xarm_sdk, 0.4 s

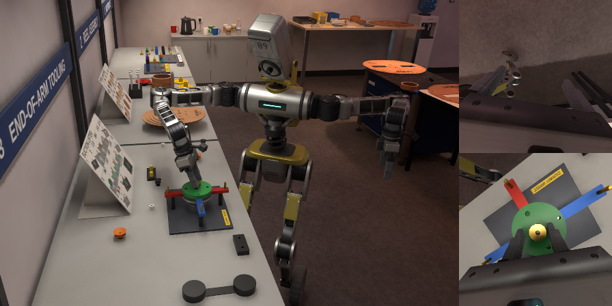R 457 -186 123, -7 34 -94, 98 19 0, 44. L 199 470 187, 0 0 -100, 99 15 0, 110. Base. Camera 1658 371 877, -85 -30 -43, -35 94 2
right.set_servo_cartesian([457.2, -185.8, 123.0, 180.0, -20.6, 101.2])
right.set_gripper_position(341)
left.set_servo_cartesian([199.0, 469.6, 186.9, 179.9, 0.0, 98.4])
left.set_gripper_position(850)
base.move(0.0, 0.0, 0.0)

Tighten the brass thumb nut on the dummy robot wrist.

right.set_servo_cartesian([456.4, -186.2, 121.3, 180.0, -16.6, 117.6])
left.set_servo_cartesian([199.0, 469.4, 187.1, 179.9, 0.0, 98.4])
base.move(-0.3, 0.0, 0.0)
